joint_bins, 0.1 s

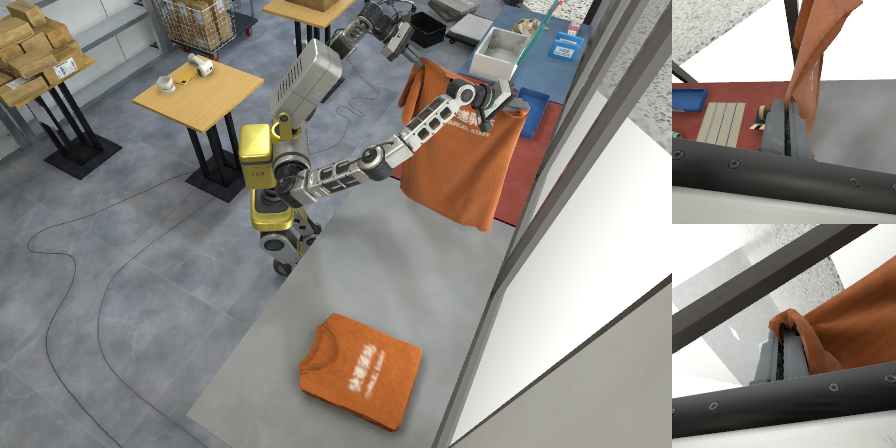R joints 123 16 -84 35 -108 56 126, 717 -204 666, 95 3 -31, -31 25 -92, 3. L joints 126 23 -62 80 -98 93 13, 481 53 661, 75 -32 -57, -58 -74 -35, 2. Torso joints 433. Base. Camera 86 -1112 1391, 7 60 -80, 99 -10 1

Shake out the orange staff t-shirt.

128 128 128 128 128 128 128 11 128 128 128 128 128 128 128 0 128 128 128 128
